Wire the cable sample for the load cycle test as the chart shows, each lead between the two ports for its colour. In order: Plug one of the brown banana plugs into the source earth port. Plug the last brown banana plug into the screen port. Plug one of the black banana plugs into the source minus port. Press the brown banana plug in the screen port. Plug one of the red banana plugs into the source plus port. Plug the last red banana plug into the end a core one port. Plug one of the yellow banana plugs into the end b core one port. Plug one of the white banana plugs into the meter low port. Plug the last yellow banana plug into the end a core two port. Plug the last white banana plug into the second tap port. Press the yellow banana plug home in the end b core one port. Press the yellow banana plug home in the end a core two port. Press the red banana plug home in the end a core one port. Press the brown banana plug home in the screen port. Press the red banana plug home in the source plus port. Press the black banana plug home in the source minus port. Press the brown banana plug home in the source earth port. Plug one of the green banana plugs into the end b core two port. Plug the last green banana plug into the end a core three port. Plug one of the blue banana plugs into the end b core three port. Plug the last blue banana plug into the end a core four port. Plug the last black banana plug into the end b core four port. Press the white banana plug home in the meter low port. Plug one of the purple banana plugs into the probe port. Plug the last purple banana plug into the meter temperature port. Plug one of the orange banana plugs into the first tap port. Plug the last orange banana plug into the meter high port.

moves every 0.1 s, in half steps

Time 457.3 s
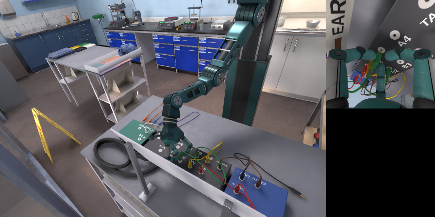C537 R495651359518595474557511581022t500480637i516509636m483510636e545597431

R504498494519480518500
R502498494519480518500
R502498494519480516500
R502496494515484513500
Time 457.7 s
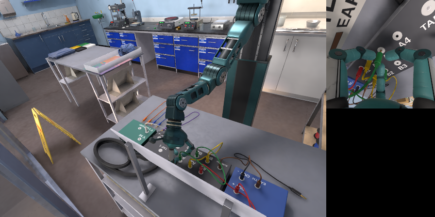C537 R495651358508599490543505590022t500480637i516509636m483510636e545592425

R502498496511488511500
R500498498508492507500
hold
hold
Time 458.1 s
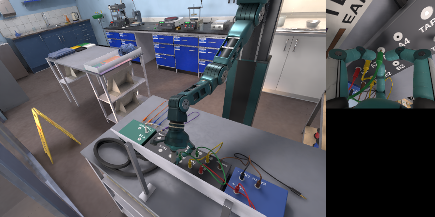C537 R495651357503600497537502593022t500480637i516509636m483510636e546590423

Rt500503499i499499500m501499500
R502500498t500506499i496498500m504497500
Rt500506500
Rt500504500i496498500m504497500
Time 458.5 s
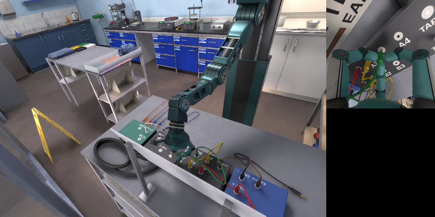C537 R495651357503600497537502593014t500485636i514508636m486508637e546590423

Rt500504500i496498500m504497500
Rt500499500i496498500m501500500
Ri496498500
Rt500503498i497498498m505497497
